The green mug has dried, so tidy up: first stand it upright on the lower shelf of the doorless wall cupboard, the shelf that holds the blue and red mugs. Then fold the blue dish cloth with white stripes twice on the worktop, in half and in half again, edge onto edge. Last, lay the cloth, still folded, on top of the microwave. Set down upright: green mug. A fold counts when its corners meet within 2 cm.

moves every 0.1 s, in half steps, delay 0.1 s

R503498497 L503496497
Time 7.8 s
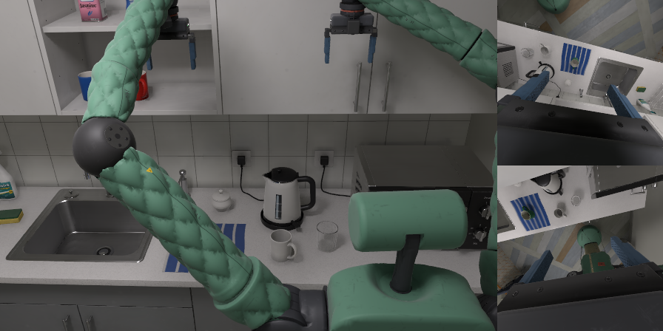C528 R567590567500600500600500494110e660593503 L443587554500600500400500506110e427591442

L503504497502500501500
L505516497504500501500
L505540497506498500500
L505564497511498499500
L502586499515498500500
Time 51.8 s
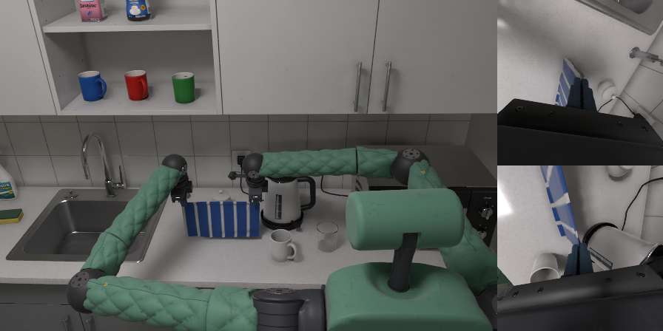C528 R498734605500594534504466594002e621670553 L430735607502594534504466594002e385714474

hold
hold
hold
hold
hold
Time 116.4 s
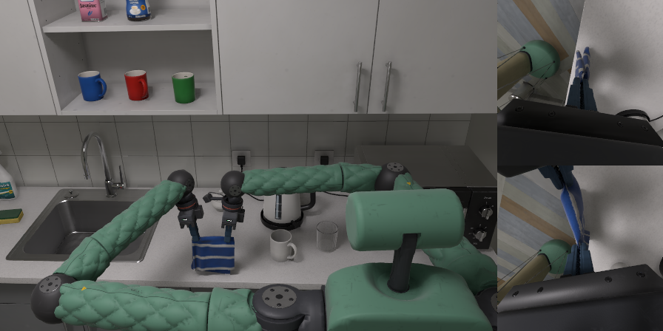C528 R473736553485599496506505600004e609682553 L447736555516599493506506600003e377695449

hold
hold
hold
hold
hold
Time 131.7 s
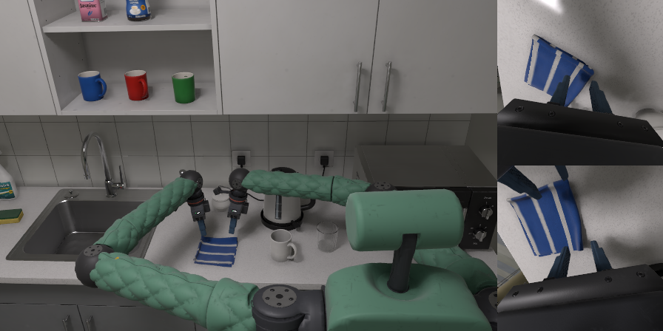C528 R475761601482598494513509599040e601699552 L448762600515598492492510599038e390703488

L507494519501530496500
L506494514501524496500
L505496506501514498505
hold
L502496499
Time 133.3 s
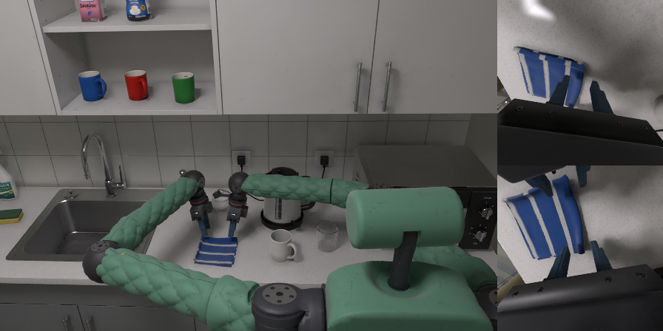C528 R474767599481598494514509599040e601700552 L449767603516598489514509599040e392704492

R500536494 L502536492
R504526495 L504526495
R504514495 L503516497
R503504497 L503506497
hold
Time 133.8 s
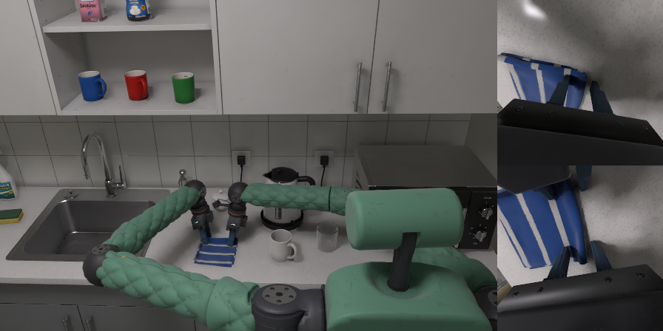C528 R473775598481598494514509599040e600706551 L449775602516598489515508599040e392707491

hold
R503504497500502500460 L502502499500500500460
hold
R503504497498500499500 L501502496
hold
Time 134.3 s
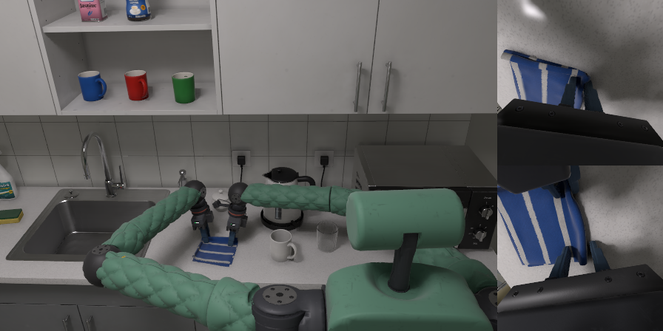C528 R473775598481598495515508599026e600706552 L450775602516598490515508599006e392707491

hold
hold
R502504499
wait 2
R501492496502500499500e483496495 L500494494
R500478492504500499500 L501478490502500501500
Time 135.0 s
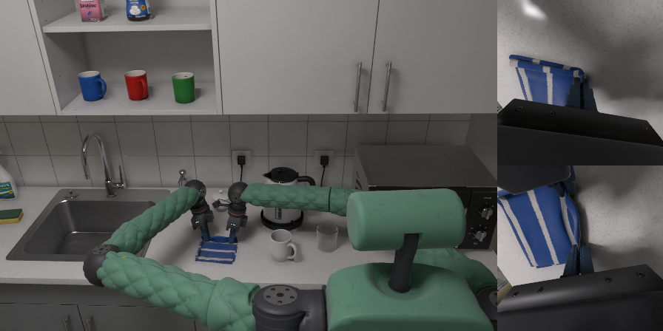C528 R473775598481598494514509599004e600707551 L450775602516598490515508599003e392707491

R501450484506500500500 L499452483504500499500
R503424476509500498500 L501424477507500498500
R504404472511500499500e497446503 L504404472509498498500e487474475
R505398468511498499500 L507396471511498499500
R510400474509498498500 L509400471509498498500
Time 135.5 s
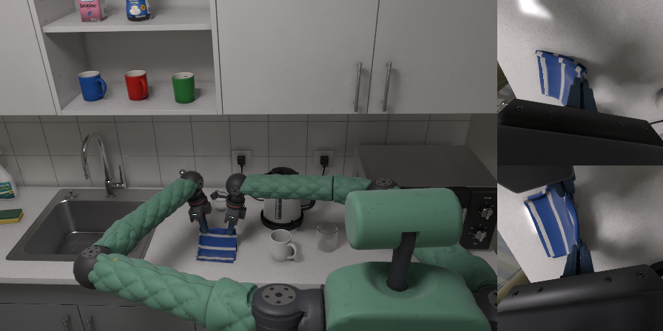C528 R473759594482598501515502599004e603696553 L449759597517599495514502599003e388703485

R511402476509498498500e497446497 L512402474509498498500
R515406477509496498500 L518406476509496498500
R520404477509496498500 L520404477509496498500
R523402478509496498500 L521402473509496498500e496480493
R524404476509496498500 L523402472509496498500e499480498
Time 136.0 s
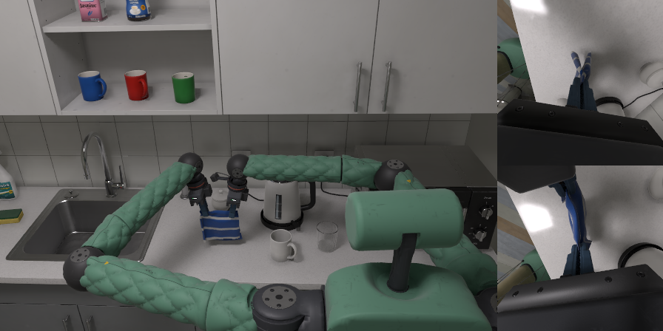C528 R476734588483598509512493599004e609679553 L453734591518598505511493599003e385698478

R522404475511496499500 L523404473509496498500e501482498
R522406477509496498500 L522406475509496498500e501486502
R521410479509496498500 L522408475509496498500e501486502
R518420481509496498500 L520418477506496500500e503484505
R515440486506496500500 L515438484506496500500e504488507
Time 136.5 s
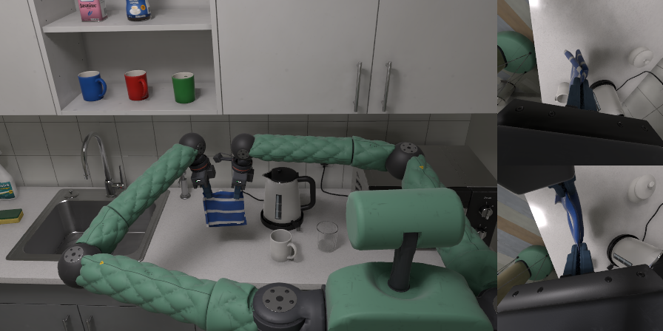C528 R482710582484597517508485598004e615663551 L458710585518597513507485599003e384692475

R511460491 L512458489e503498509
R506478495 L506480494
R503490497
R501500496502500499500
hold
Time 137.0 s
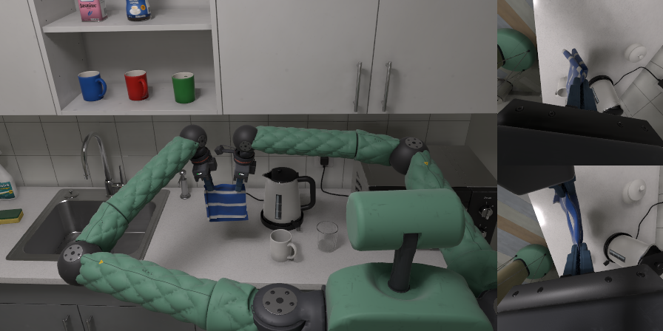C528 R483703581484597518507483598004e617658550 L460703583518597515506484598003e384690475

L503494497
hold
hold
hold
L503496497
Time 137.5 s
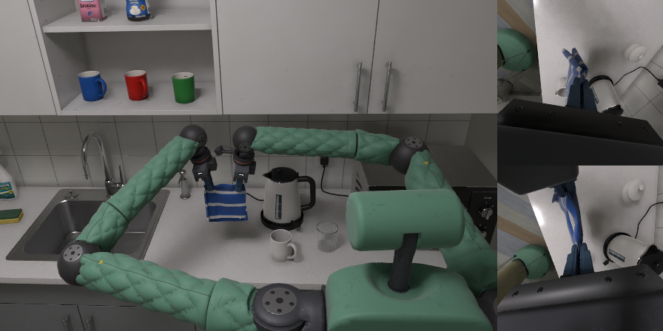C528 R483703581484597519506482598004e617658549 L460703583518597515506483598003e384690475

R503496497 L503496497
R503496497
hold
hold
hold
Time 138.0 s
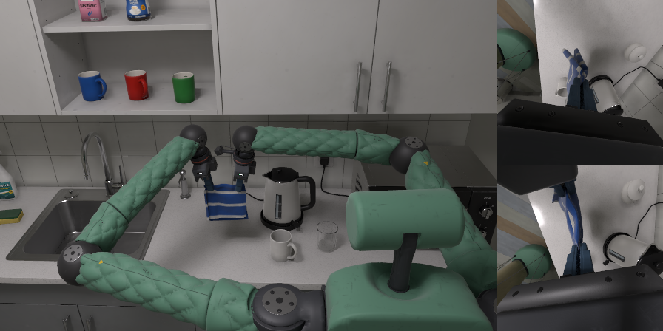C528 R483703581484597519506482598004e617658549 L460703583518597515506483598003e384690475

hold
hold
hold
hold
hold
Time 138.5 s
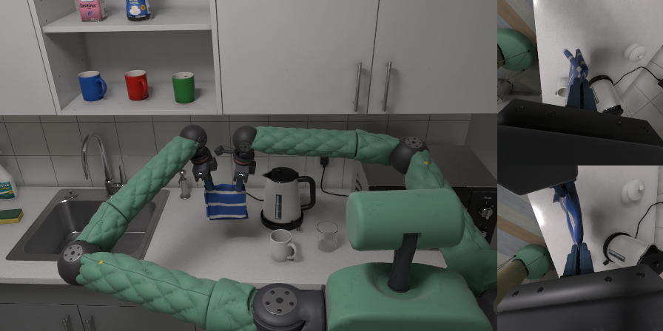C528 R483703581484597519506482598004e617658549 L460703583518597515506484598003e384690475

hold
hold
hold
hold
hold
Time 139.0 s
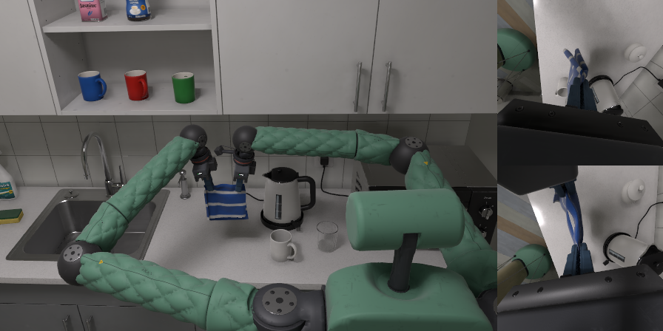C528 R483703581484597519506482598004e617658549 L460703583518597515506484598003e384690475

hold
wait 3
R512490495 L514490496502500501500
R527480494502500501500 L527480494504500499500
R551464490506500500500e532486499 L552464488508500500500
R573452487508500500500e556474496 L572452484511500499500
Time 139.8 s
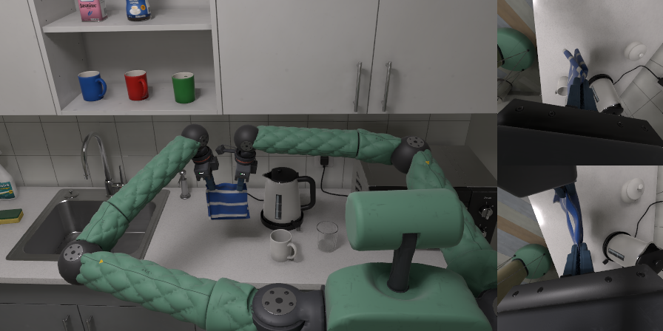C528 R485702581484597519506482598004e620657549 L462702583518597516506482598003e385690476

R589444483510498501500e571472494 L589446481511500499500
R598446482511498499500e578476492 L598446482511500499500
R603448483511500499500e583480490 L603448483513500500500
R605454484511500499500e588480485 L606454482513500500500
R605462484511500499500e587484482 L606460482511500499500
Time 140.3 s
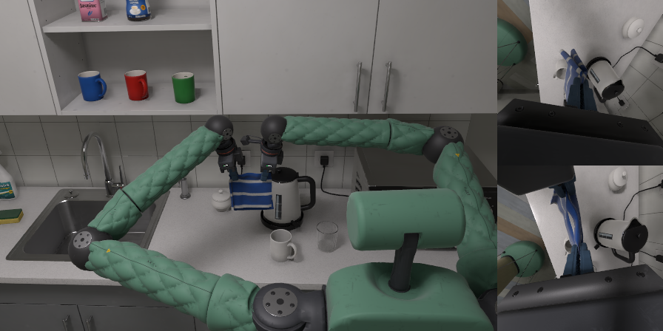C528 R508689577484595528506472596004e642648547 L484689579518595526506473596003e389686486

R608464483511500497500e592488480 L608466481511500497500
R610470481511500497500e592494478 L610470481513500498500
R612476482511500499500e597500475 L612476482513500500500
R614482482511500499500e603506471 L616482483511500499500
R614488482511500499500e598510467 L616486483511500499500
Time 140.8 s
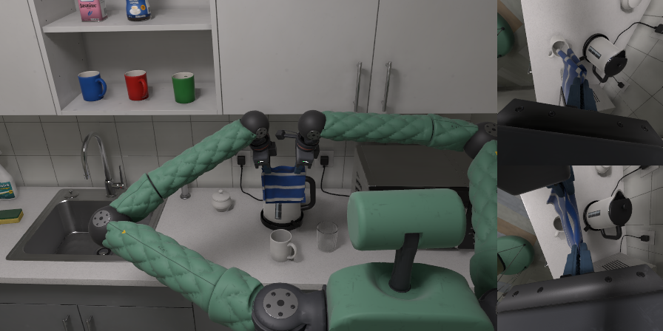C528 R536682573484591538506463593004e670644540 L512682575519591536505462593003e399680503

R613490484511500499500e599514463 L613490484511500499500
R612490484511500499500e596516460 L612492482511502499500
R612492484509500498500e597520456 L610492481511502499500
R612494482511500499500e599526451 L612492482513500500500
R613494484511500499500e596528446 L613494484511500499500
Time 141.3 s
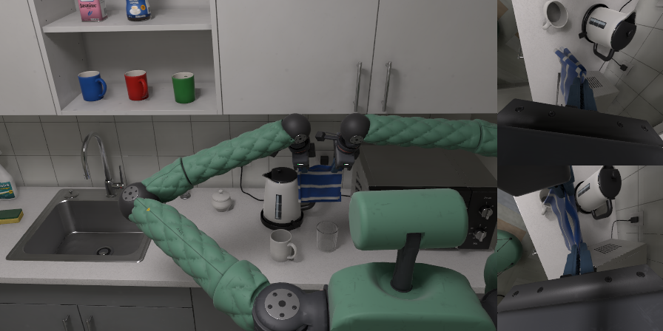C528 R565680570485587546505454589004e698645528 L542680571520588544506454589003e416673522

R613494484511502499500e595530441 L613496484511500499500
R613496486509502498500e594534437 L613496486511500499500
R613498486509500498500e594538430 L613498484511500499500
R613502486509500498500e592544425 L613500486511500499500
R610502488509500498500e586544422 L610502488511500499500
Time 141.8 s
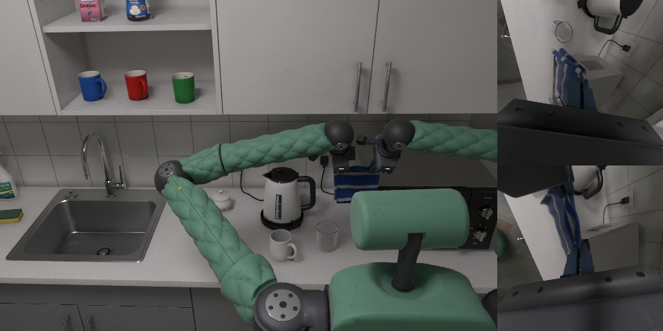C528 R595679566485583554505446584004e724652510 L571679567520583552505446584003e440665539

R610506489509502497500 L610506489509500498500
R612506490509502497500 L612506490509500498500e612482544
R609510491509500498500 L610508489511500499500
R606508495509500498500 L606508495510500501500
R597510513509502498500e553548422 L597512513508500500500
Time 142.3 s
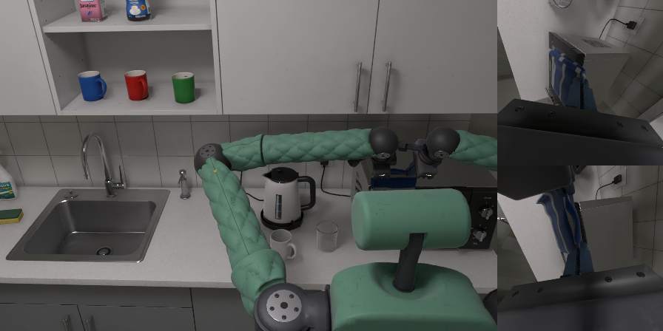C528 R625682564487579560505440580004e746664486 L601681565520578559505439579003e468659551

R581514535509502498500e536540444 L581514535509500498500
R552516562509502498500e517532480 L552516562509500498500
R522516580507500498500e497520516 L522514580507500498500
R502514589505500497500e484512539 L502514590505500497500
R502514590504500499500e483514541 L501514592504500499500
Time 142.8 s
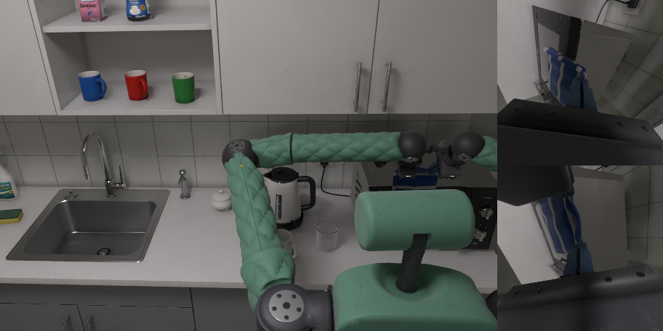C528 R644686575488575566505435575004e754672475 L620686576519574564505434575003e485660556

R503510587e481512542 L502510589504500499500
R506510583504500499500e478510546 L504508585504500499500
R505510585504500499500e475508549 L503510587
R501512586 L501514586504500499500
R500516584504502499500 L499518585
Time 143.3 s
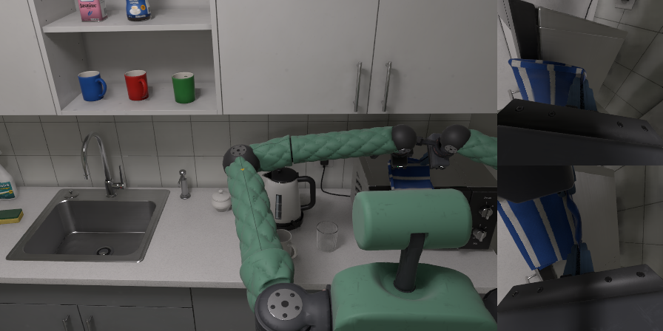C528 R646690599488573567504433574004e749674485 L622690601519573566505432574003e486665557

R498520581 L498520583e516530509
R500524575504500499500 L498524577504500499500e516530509
R501528567 L499528566e516532509
R502532557504500501500 L499532558e518536510
R500532548 L499530550e520532508
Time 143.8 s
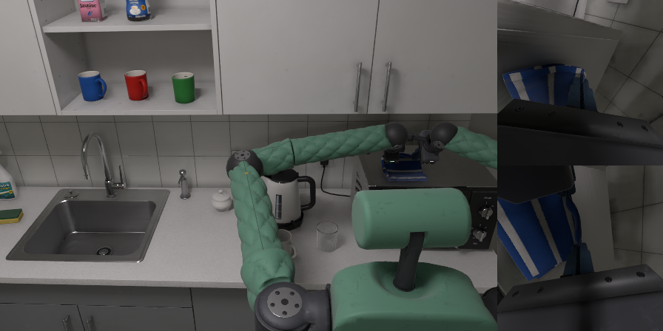C528 R647697621489572568504432573004e743676496 L623697622519571567505431572003e489671559

R499528537 L499528537e519530508
R497518524 L499522523e515528507
R495508509 L497510510e515516505
hold
hold
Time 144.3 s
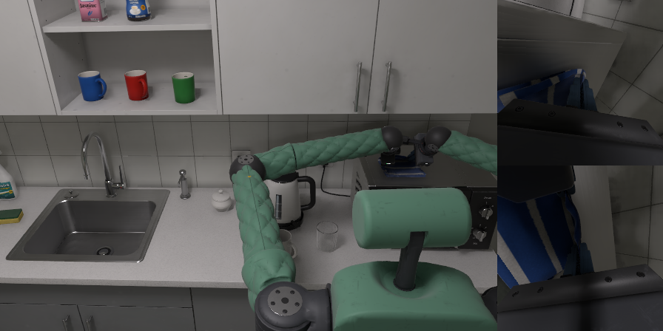C528 R647704630488571569505431572004e740679500 L623704631519571568505431572003e491675560

R499494498
hold
hold
R496498499 L496498499
R494498498 L492498498
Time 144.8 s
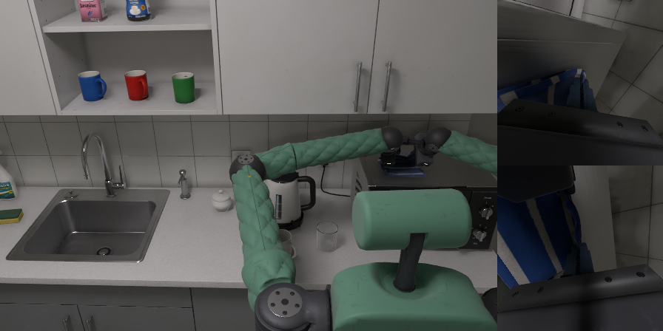C528 R647704630488571569505431572004e740679500 L623704631519571568505430572003e491675560

R492496498 L492498498
hold
hold
R499496498
R499496498500500500515 L499496498500500500515
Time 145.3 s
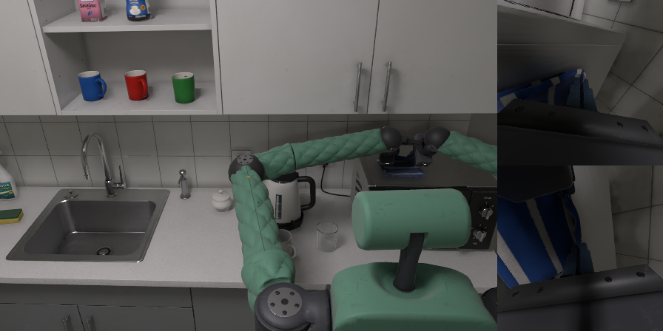C528 R646704630488571569505431572004e740679501 L623704631519571568505430572003e490675560

R499490502500500500511 L499490502501500498511
R498482506502500499520 L498484506501500498521
R498472506506500500500 L498474508504502499500
R498462501509500498500e494490506 L499462504508502500500
R496452478511500499500 L496452478511500499500
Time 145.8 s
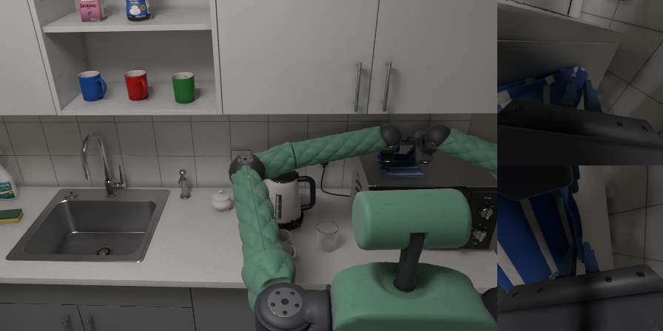C528 R647702631488570570505430571016e739679501 L623702633520570568505430571014e490674560

R495446448511500499500 L495448446511500497500
R494452417509500498500 L492454416509500498500
R492460397506500500505 L490460397506500500504e487480494
R494470389 L487468392e485482493
R496470390500500500506 L487470392500500500507e492480493
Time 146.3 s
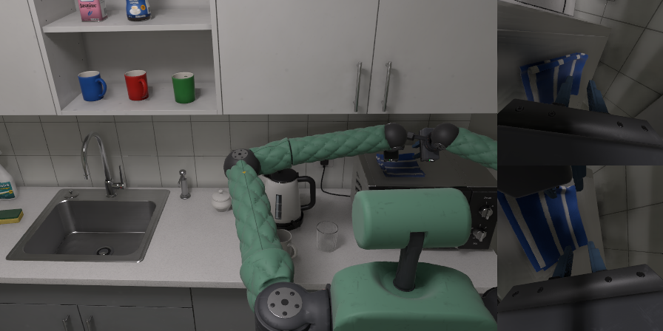C528 R646691616489564576504424565029e745676492 L622691618521564574504424565028e486668558

R496470390496500499500 L485470391496498501500e494482494
R497472393494500500507 L483472392494498500507e495482494
R500472391492500500500 L481472392494500500500e495482494
R500470389492500500506 L481470390493500502506e497480495
R498470395494498500500 L483472397491500502500e499482496
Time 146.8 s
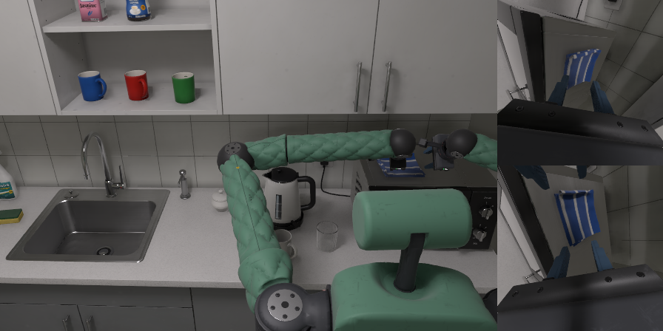C528 R646684588489566574505426567042e753674477 L618683590521566573504425566042e482661555

R499474406494498500500 L485474406e503486497
R500482431494500500500 L487482431494500500500e505490497
R499488456 L491490455
R498494480 L493494481
R496496493498500499505 L496496493500500500505
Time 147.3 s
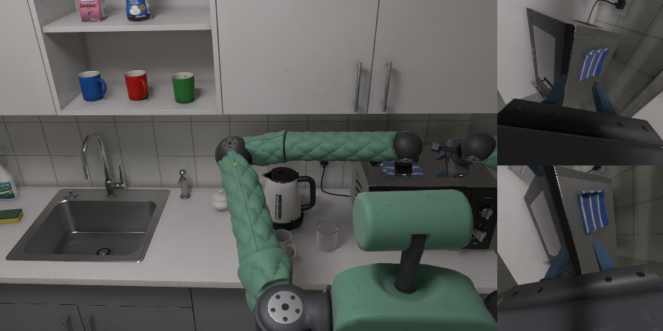C528 R647678567489569572504428570048e757673467 L615678569521569569504429570048e481655554

hold
R497496497
R497496497500500500497
L497496497500500500497
hold
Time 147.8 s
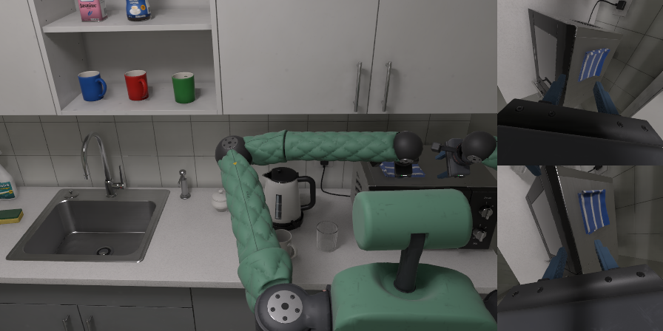C528 R647678567489570571504429570053e757673467 L615678569521569569504429570053e481655553

hold
L499498498
hold
hold
R497496495
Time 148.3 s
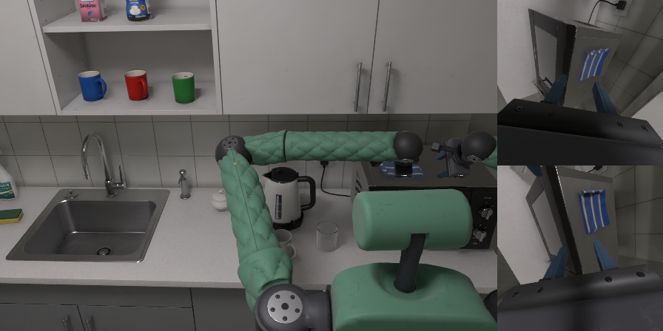C528 R646678567489570571504429570050e757673467 L615678569520569569504429570050e481655553

L497496495
R497494495
L497496497
R497496497
hold
L498498499500500500496
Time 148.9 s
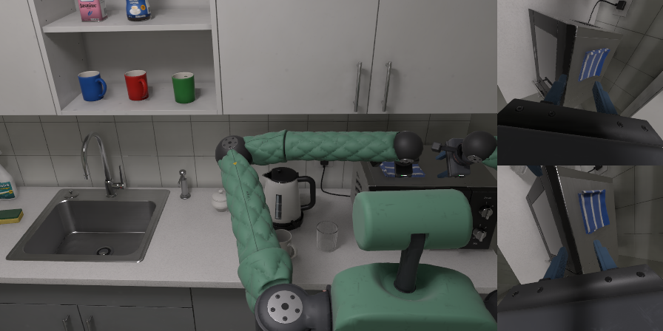C528 R647678566489570571504429570050e757673467 L615678568520569569504429570050e481655553

L498500508498498501500
L498506520495498503483
L501516544490496505500
L504526568483494509485
L505534585480492511500
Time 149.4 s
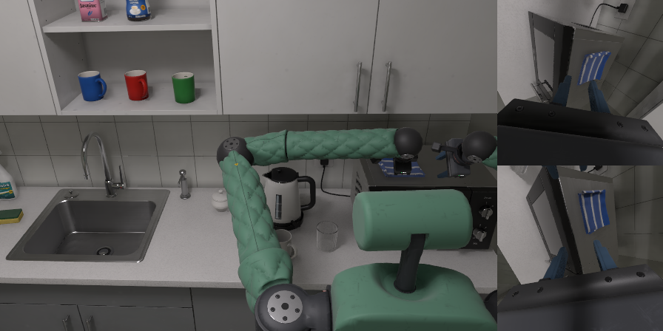C528 R646678566489570571504429570050e757673467 L616682578515575564505435575018e484658555

L505536594478492512489
L505536594480492511500e540524514
L505538587482492511495
L502540570488494507500
L500542554493498504500
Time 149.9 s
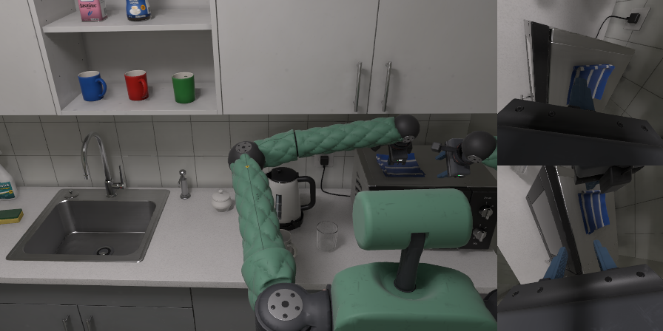C528 R647678566489570571504429570050e757672467 L618691600504586551506449586000e490662557

L497536537
L497526522
L500512508
hold
L499498498
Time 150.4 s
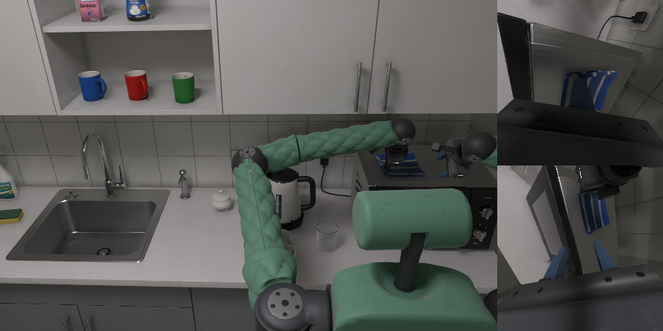C528 R646678566489570571504429570050e757672467 L618699607503587549506451587000e493667559

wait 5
L497496497
hold
hold
L497498497
L497502497
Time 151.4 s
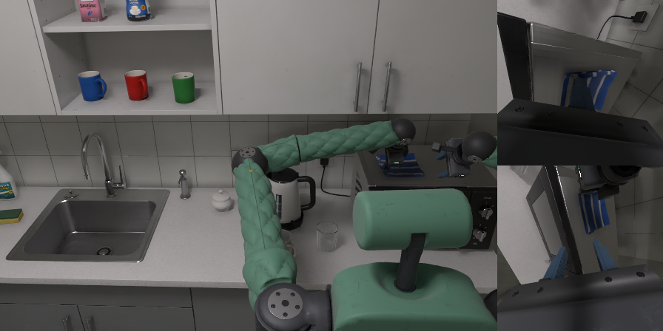C528 R647678566489570571504429570050e757672467 L618699607503587550506450587000e493668559

L497506495
L497508497
L494508498
L492508498
L490506497
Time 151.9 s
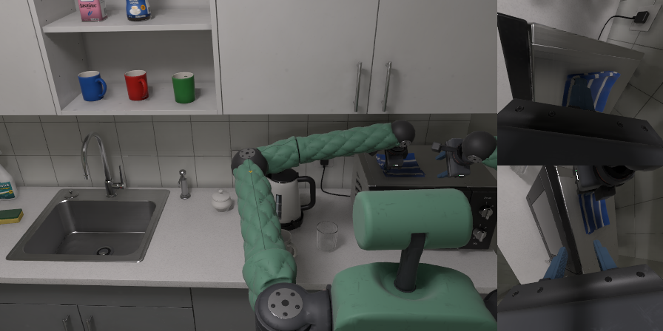C528 R647678566489570571504429570050e757672467 L618701607503587550506450587000e492669559

L490506497
L492506498
L494508498
L494508498
L494508498e506506502
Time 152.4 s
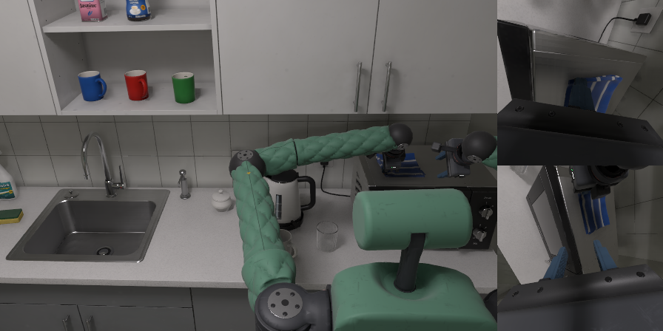C528 R647678566489570571504429570050e757672467 L616704607503587550506450587000e491670559

L495506496
L495504496
L497506497500498500500
L496504499
L499504498
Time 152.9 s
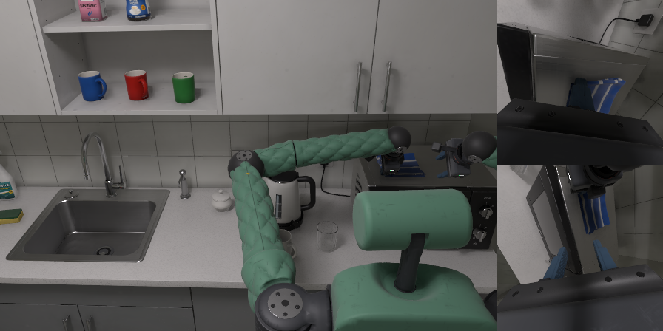C528 R647678566489570571504429570050e757673467 L616706607503587550505450587000e490671559

L497504497
L497506497
L498496499
L498496499
L498498499500500500500
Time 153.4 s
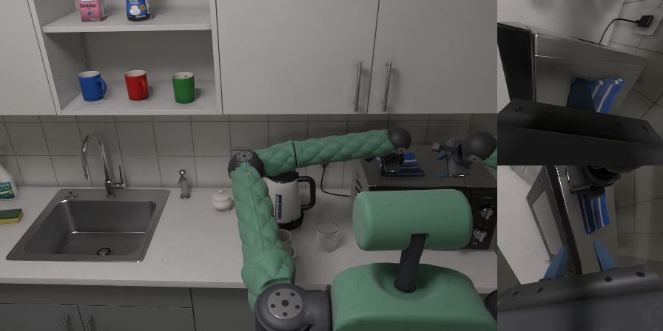C528 R647678566489570571504429570050e757673467 L616707607503587550505450586000e490671559

L497498497
hold
hold
L497490497
L497478495500502500500
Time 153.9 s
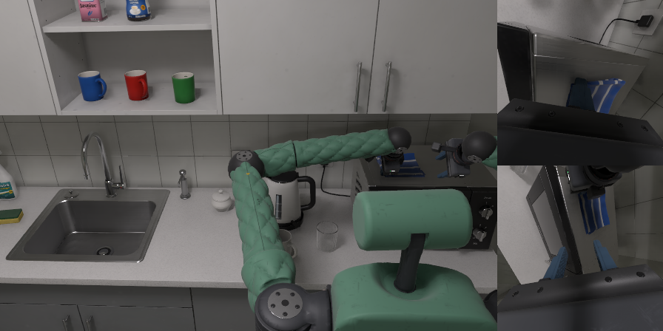C528 R647678566489570571504429570050e757673467 L616707607503587550505450586000e490671559

L499462496
L498450491501500498514
L498438480502502499508
L496432463505502497520
L495436434512504493500e486474492
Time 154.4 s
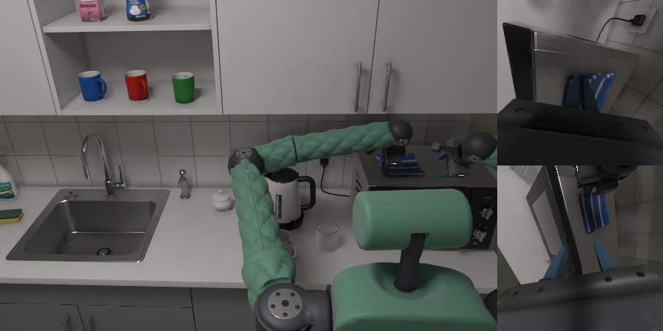C528 R647678566489570571504429570050e757673467 L616697606504586550506449586014e490667558

L494448408517506491520e476478491
L495454394520508489500e474478490
L495454392520508489512e480478490
L495460398518508489500
L496464409517506491504
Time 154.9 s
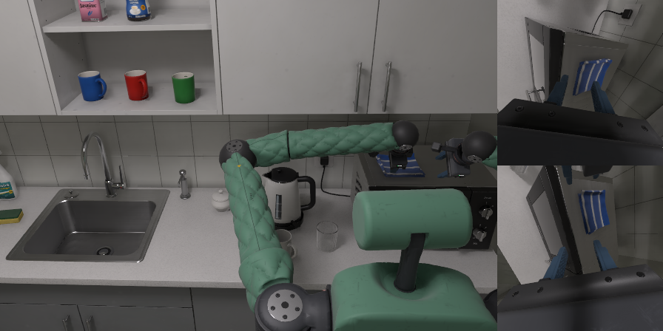C528 R646678566489570571504429570050e757673467 L615684583513577562506437577046e483659555

L498474432512504493500
L499482456507504496500
L498490480503502497500
hold
hold
